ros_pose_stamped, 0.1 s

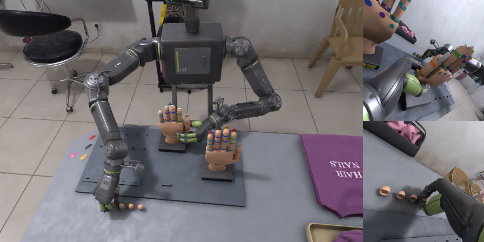R 691 -302 21, 7 -4 -100, 93 -37 8, 7, tips 15 35 124, 23 53 125, 6 61 125, -10 43 56, -22 41 51. L 410 -58 103, -9 -99 -15, -100 9 -1, 22, tips 15 -29 124, 24 -66 126, 7 -66 125, -11 -43 56, -22 -41 51. Base. Camera 1028 -11 871, -66 -4 -75, -2 100 -4
right_pose: {position: {x: 0.6908, y: -0.3020, z: 0.0210}, orientation: {x: 0.827, y: 0.561, z: 0.018, w: 0.036}}
right_gripper: {position: 0.0068}
right_thumb: {thumb_x: 0.0146, thumb_y: 0.0351, thumb_z: 0.1240}
right_index: {index_x: 0.0234, index_y: 0.0533, index_z: 0.1246}
right_middle: {middle_x: 0.0061, middle_y: 0.0605, middle_z: 0.1253}
right_ring: {ring_x: -0.0103, ring_y: 0.0428, ring_z: 0.0560}
right_little: {little_x: -0.0219, little_y: 0.0414, little_z: 0.0511}
left_pose: {position: {x: 0.4102, y: -0.0582, z: 0.1026}, orientation: {x: 0.508, y: -0.562, z: 0.443, w: 0.479}}
left_gripper: {position: 0.0220}
left_thumb: {thumb_x: 0.0154, thumb_y: -0.0291, thumb_z: 0.1239}
left_index: {index_x: 0.0242, index_y: -0.0661, index_z: 0.1256}
left_middle: {middle_x: 0.0074, middle_y: -0.0660, middle_z: 0.1252}
left_ring: {ring_x: -0.0106, ring_y: -0.0432, ring_z: 0.0560}
left_little: {little_x: -0.0224, little_y: -0.0414, little_z: 0.0507}
base: {forward: 0.0000, left: 0.0000, turn_left: 0.000}

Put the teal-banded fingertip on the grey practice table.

right_pose: {position: {x: 0.6908, y: -0.3020, z: 0.0202}, orientation: {x: 0.827, y: 0.561, z: 0.018, w: 0.036}}
right_gripper: {position: 0.0000}
right_thumb: {thumb_x: 0.0146, thumb_y: 0.0376, thumb_z: 0.1235}
right_index: {index_x: 0.0234, index_y: 0.0529, index_z: 0.1246}
right_middle: {middle_x: 0.0067, middle_y: 0.0585, middle_z: 0.1248}
right_ring: {ring_x: -0.0104, ring_y: 0.0430, ring_z: 0.0557}
right_little: {little_x: -0.0216, little_y: 0.0414, little_z: 0.0511}
left_pose: {position: {x: 0.4097, y: -0.0585, z: 0.0996}, orientation: {x: 0.509, y: -0.563, z: 0.442, w: 0.479}}
left_gripper: {position: 0.0069}
left_thumb: {thumb_x: 0.0161, thumb_y: -0.0572, thumb_z: 0.1128}
left_index: {index_x: 0.0216, index_y: -0.0491, index_z: 0.1202}
left_middle: {middle_x: 0.0060, middle_y: -0.0501, middle_z: 0.1184}
left_ring: {ring_x: -0.0108, ring_y: -0.0434, ring_z: 0.0559}
left_little: {little_x: -0.0220, little_y: -0.0414, little_z: 0.0506}
base: {forward: 0.0000, left: 0.0002, turn_left: 0.000}
